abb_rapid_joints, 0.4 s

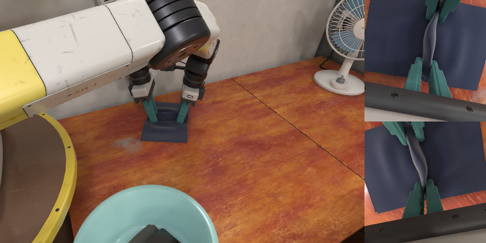R joints -8 80 36 60 -39 62 -104, 635 172 17, -19 12 -97, 52 85 0, 7. L joints 17 47 3 119 -37 3 -11, 555 219 16, 20 -12 -97, -52 -85 -1, 14. Camera 311 -428 547, 38 68 -62, 89 -46 3
T_ROB_R: MoveAbsJ [-8.1,79.5,35.9,60.3,-38.9,62.1,-103.9], vmax, fine, tool0;
T_ROB_R: g_MoveTo 7.3;
T_ROB_L: MoveAbsJ [17.4,46.8,3.4,119.2,-37.0,2.7,-10.9], vmax, fine, tool0;
T_ROB_L: g_MoveTo 13.7;

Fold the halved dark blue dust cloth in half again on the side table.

T_ROB_R: MoveAbsJ [-8.0,79.4,35.7,61.5,-39.1,61.3,-103.4], vmax, fine, tool0;
T_ROB_R: g_MoveTo 7.1;
T_ROB_L: MoveAbsJ [17.5,47.0,3.1,119.4,-37.2,2.5,-11.0], vmax, fine, tool0;
T_ROB_L: g_MoveTo 8.5;
